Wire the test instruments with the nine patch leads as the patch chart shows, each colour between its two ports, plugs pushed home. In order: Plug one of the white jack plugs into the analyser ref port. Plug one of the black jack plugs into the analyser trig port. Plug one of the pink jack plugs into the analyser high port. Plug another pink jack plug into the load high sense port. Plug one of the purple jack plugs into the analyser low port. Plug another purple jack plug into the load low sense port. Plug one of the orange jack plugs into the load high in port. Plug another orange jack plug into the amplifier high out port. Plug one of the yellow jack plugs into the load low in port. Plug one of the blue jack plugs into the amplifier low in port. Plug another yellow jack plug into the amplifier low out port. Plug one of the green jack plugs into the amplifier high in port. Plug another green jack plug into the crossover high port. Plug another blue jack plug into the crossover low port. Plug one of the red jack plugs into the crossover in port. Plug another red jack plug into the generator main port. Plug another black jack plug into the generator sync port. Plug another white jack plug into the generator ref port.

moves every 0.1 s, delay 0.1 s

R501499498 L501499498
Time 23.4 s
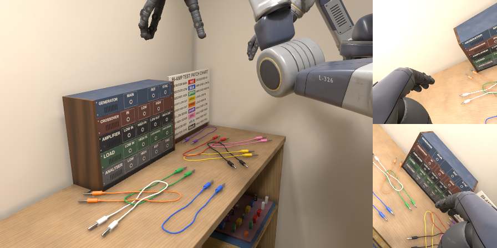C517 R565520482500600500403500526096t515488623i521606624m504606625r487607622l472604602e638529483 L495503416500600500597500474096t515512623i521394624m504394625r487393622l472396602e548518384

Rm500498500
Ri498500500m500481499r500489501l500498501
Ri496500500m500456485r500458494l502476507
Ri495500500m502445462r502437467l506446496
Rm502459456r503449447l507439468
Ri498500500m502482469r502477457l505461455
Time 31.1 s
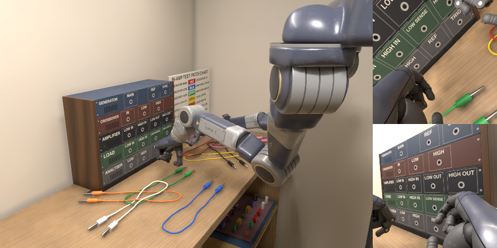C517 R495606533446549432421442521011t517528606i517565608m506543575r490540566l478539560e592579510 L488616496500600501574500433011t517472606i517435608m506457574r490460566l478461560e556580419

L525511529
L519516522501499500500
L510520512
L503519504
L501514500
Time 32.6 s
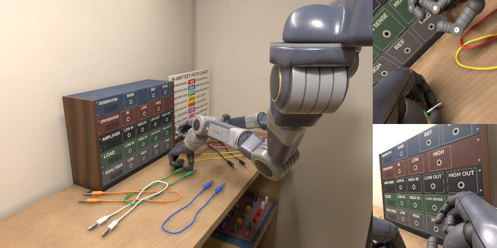C517 R495606533446549432421442521011t517528606i517565608m506543575r490540566l478539560e592579510 L497628508500600501576501435002t517466606i518442608m506457574r490460566l478461560e557578422

Lt500497500i501505500
Lt500497500i500505500
Lt500499498i500503498
Lt502492494i502508493m500500498r500500497l501500498
Lt502485490i503514489m500500497
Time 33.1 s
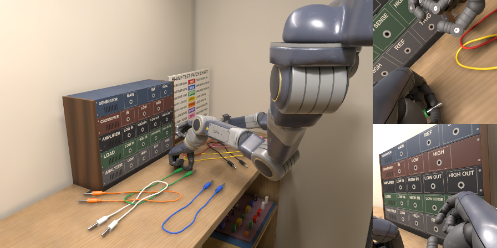C517 R495606533446549432421442521011t517528606i517565608m506543575r490540566l478539560e592579510 L497627508500600501576501435000t517464607i519447609m506457574r490460566l478461560e557578422

Lt502484491m500500497r500500497l501500497
Li501514491m500500497r500500497l501500497
Lt503485492m500500497r500500497
Lm500500497r500500497l500500498
Lm500500497r500500497l500500498
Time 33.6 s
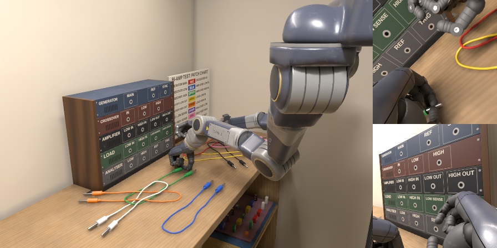C517 R495606533446549432421442521011t517528606i517565608m506543575r490540566l478539560e592579510 L497628508500600501576501435000t517462605i520448607m506457569r490460561l479461555e557578422

L501497499i503515490m500500497l500500498
L503489498t504485492m500500497r500499497l500499498
L507480497
L518473494500502500500m500499498l500499499
L529469491500505500500e519502494
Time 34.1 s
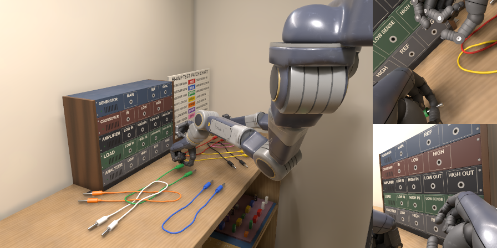C517 R495606533446549432421442521011t517528606i517565608m506543575r490540566l478539560e592579510 L499622508500600501575501434000t517462605i519448608m506456565r490459557l479460552e558578422

L535470490500508500500t503484491m500499498r499499499l500499499e521503492
L539474489499509500500
L542485488499510500500
L543498487499511500500r500498499l500499499
L542511488499510500500
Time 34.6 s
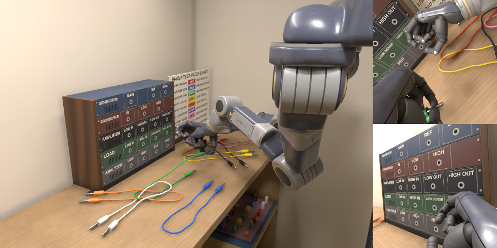C517 R495606533446549432421442521011t517528606i517565608m506543575r490540566l478539560e592579510 L520610502500600501564501423000t517462606i519448608m506455563r490458556l478459551e568581415

L538520489500509500500
L529521491500507500500
L520519494500505500500
L511517497
L504516498500501499500
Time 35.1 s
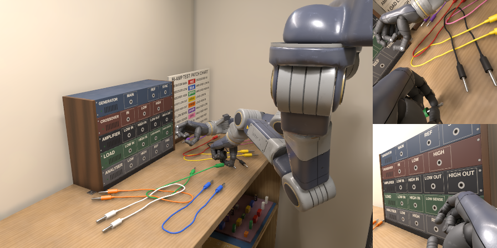C517 R495606533446549432421442521011t517528606i517565608m506543575r490540566l478539560e592579510 L536620498499600501553501415000t517462606i519448608m506455563r490457556l478458551e571588403

L501515498
L500513499
L500508499e502499500
hold
hold
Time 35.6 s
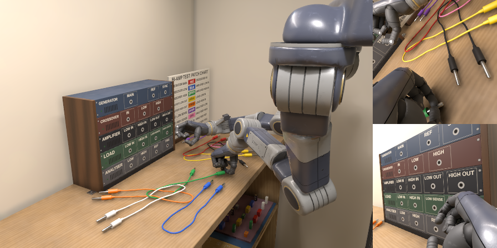C517 R495606533446549432421442521011t517528606i517565608m506543575r490540566l478539560e592579510 L537626498500600501552500415000t517462606i519448608m506455563r490457556l478458551e570590400

hold
Lt502492496i502509495
Lt499500500i500501500
Lt500502500i500499500
Lt500503500i500497500
Lt501504501i500496500
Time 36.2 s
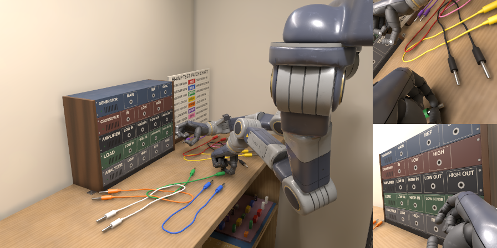C517 R495606533446549432421442521011t517528606i517565608m506543575r490540566l478539560e592579510 L537626498500600501552500415000t516464606i519447609m506455563r490457556l478458551e570589400

Lt501507501i499490499m500501503r500501502l500501501
Lt500507501i498489499m500501507r500504504l501503503
Lt500504500m500501508r500501505l500501504
Lm500500506r500501503l501501503
Li500499500m500500505r500499505l501501506
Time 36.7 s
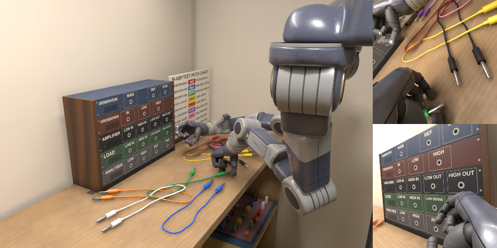C517 R495606533446549432421442521011t517528606i517565608m506543575r490540566l478539560e592579510 L537626498500600501552500415011t517472607i517435608m506457570r490459560l478460554e570589400

hold
hold
Lr500500502e496502500
Le487504498
Lr500501501e482505497
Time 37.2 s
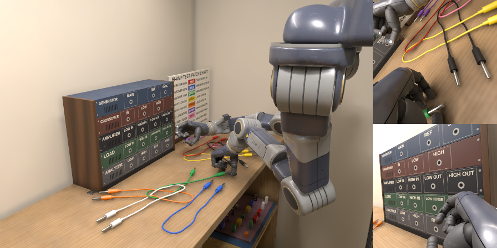C517 R495606533446549432421442521011t517528606i517565608m506543575r490540566l478539560e592579510 L537626498500600501552500415011t517472607i518434608m506457574r490459565l479461559e570590400

Lr500501501e481505498
Le481505498
Le482503499
Le483502499
Le483502499
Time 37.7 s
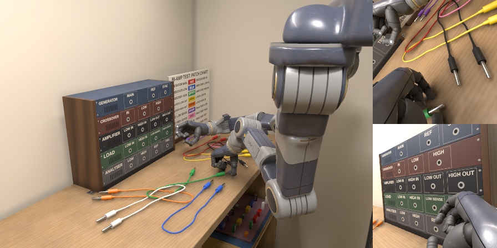C517 R495606533446549432421442521011t517528606i517565608m506543575r490540566l478539560e592579510 L537626498500600501553500415011t517472607i518434608m506457574r490460566l479461559e560592399

Le483502500
L501499499e483501500
Le483500500
Le483499500
Le483499501
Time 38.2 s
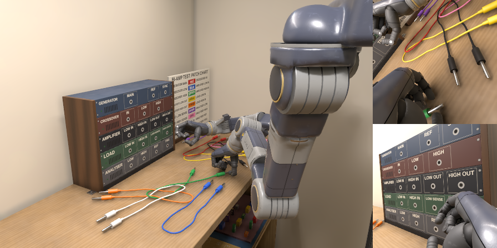C517 R495606533446549432421442521011t517528606i517565608m506543575r490540566l478539560e592579510 L537626498500600501553500415011t517472607i518434608m506457574r490460566l479461559e550593398

Le483498501
Le483498501
Le482497502
Le482496502
Le482495503
